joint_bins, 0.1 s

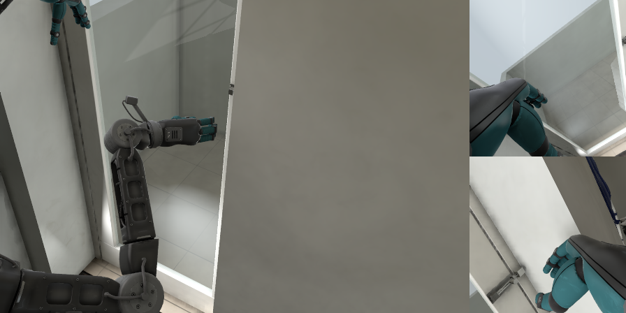R joints 49 45 -28 112 -5 -88 119, 660 -373 1276, 93 3 -37, 12 -97 21, 35, tips 15 23 124, 21 72 125, 4 73 125, -12 75 122. L joints 109 -5 -44 44 42 -105 34, 637 8 1419, 0 0 -100, -100 0 0, 96, tips 15 12 123, 21 -106 124, 4 -106 125, -13 -107 122. Torso joints 380. Base. Camera -198 -850 2004, 70 30 -65, 46 -88 8

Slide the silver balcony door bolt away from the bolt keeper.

135 115 122 106 111 133 144 106 128 128 128 128 128 128 128 128 128 128 128 128 128 128 128 128 128 128 128 255 128 128 128 128 128 128 128 128 128 128 128 128 128 128 128 128
